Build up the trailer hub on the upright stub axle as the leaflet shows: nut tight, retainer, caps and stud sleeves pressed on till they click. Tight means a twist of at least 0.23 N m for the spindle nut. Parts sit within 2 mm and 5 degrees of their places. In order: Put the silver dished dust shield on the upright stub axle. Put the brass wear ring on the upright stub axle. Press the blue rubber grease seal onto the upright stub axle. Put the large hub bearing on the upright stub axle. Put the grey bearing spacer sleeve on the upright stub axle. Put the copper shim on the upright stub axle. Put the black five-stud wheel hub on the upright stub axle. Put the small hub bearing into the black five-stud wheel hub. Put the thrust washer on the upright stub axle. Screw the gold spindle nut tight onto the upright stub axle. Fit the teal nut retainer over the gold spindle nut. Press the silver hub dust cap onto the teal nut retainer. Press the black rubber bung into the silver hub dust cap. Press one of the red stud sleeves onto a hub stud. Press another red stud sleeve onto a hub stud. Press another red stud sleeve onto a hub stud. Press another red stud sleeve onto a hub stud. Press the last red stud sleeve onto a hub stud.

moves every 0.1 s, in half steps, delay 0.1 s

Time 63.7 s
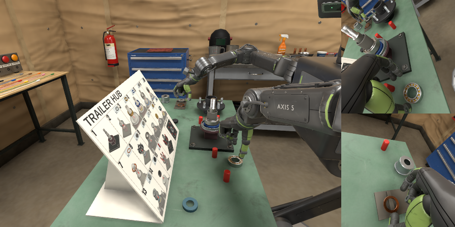C526 R512596491489599489431501572028t516517607i516577608m506544574r490540566l479539560e603542516 L552591374500600500512500401053t515487625i524419625m506419626r490460566l479461560e566520279

hold
hold
R500496498
R500496498
hold
hold
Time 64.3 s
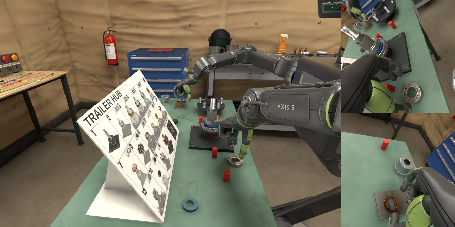C526 R512596490489599489431501572028t516517607i516577608m506544574r490540566l479539560e602542516 L552591374500600500512500401053t515487625i524419625m506419626r490460566l479461560e566520279

R500518502500500502500
R496540504
R496544504
R498532500
R502516500
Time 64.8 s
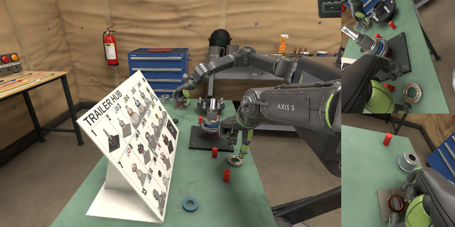C526 R511605491489599489431500572029t516517607i516577608m506544574r490540566l479539560e601545516 L552591374500600500512500401053t515487625i524419625m506419626r490460566l479461560e566520279

hold
hold
R502498498
Rt500505500i500495500
hold
Ri501495500
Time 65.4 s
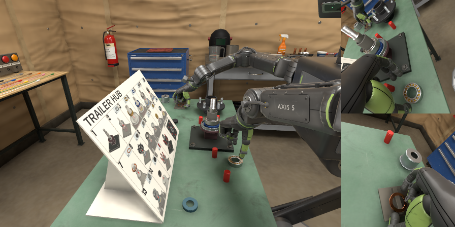C526 R511606491488599489431500572025t516519607i516574608m506544574r490540566l479539560e601545516 L552591374500600500512500401053t515487625i524419625m506419626r490460566l479461560e566520279

Rt501502500i501495500
Rt501502500i501495500
Rt500498500i500499500
Rt500500499i500498499m500500499r500500499l500500499
Rt500502499i500497498m500500497r500500497l500500497
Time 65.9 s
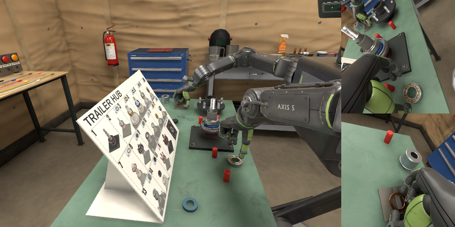C526 R511605491488599489431500572021t517521607i517570608m506544574r490540566l479539560e601545516 L552591374500600500512500401053t515487625i524419625m506419626r490460566l479461560e566520279

R502496500i500498499l501500497
R502482498t500504499i501496499m500500497r500500497
R503466494m500500497r500500497l501501498
R504448480502498500500i501495499m500500497l500500498
R507436463m500500497r500500497l500500498e493470495
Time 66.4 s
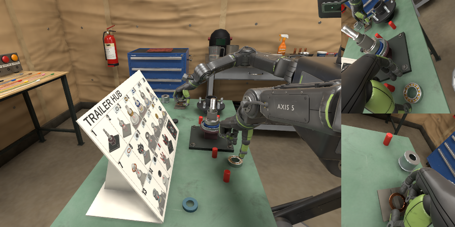C526 R511601490488599489431500572018t517523606i517569607m506544570r490540562l479540556e601543516 L552591374500600500512500401053t515487625i524419625m506419626r490460566l479461560e566520279

R511432443m500500497r500500497l500500498
R516432428m500500497l500501498
R521440422
R525448417m500501498r500501499l500501499
R527452415
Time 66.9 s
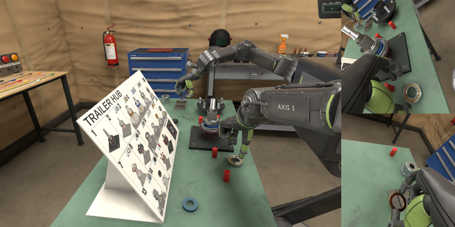C526 R515584473488599490430499572018t517523607i517569608m506544565r490540558l479540553e595535512 L552591374500600500512500401053t515487625i524419625m506419626r490460566l479461560e566520279

R529456415
R531458415r499501499
R531458415
R531458415e460456453
R530460413
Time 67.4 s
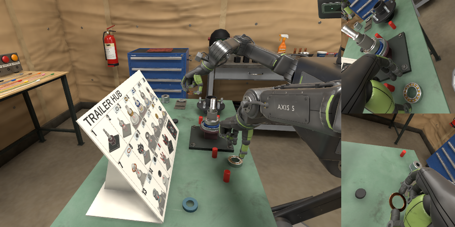C526 R523572449488599489430499572019t517523607i517569608m506545564r490542557l478541552e584526502 L552591374500600500512500401053t515487625i524419625m506419626r490460566l479461560e566520279

R530460413
R530462413e470442434
R534466415e477434428
R536472414502500500500e485432423
R537484420e485446427
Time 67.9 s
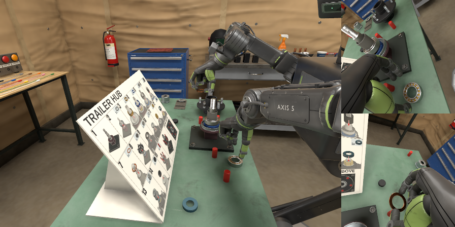C526 R531563425488599489430499572019t517523606i517569608m506545564r490542557l478541552e576509483 L552591374500600500512500401053t515487625i524419625m506419626r490460566l479461560e566520279

R534494431e490458435
R526502450e499464448
R517506468e499478466
R511502485e499492484
hold
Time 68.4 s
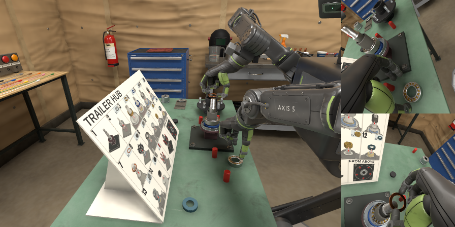C526 R538563410488599490430499572019t517523606i517569608m506545564r490542557l478541552e575502471 L552591374500600500512500401053t515487625i524419625m506419626r490460566l479461560e566520279

hold
hold
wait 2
R502500504
hold
R504498504
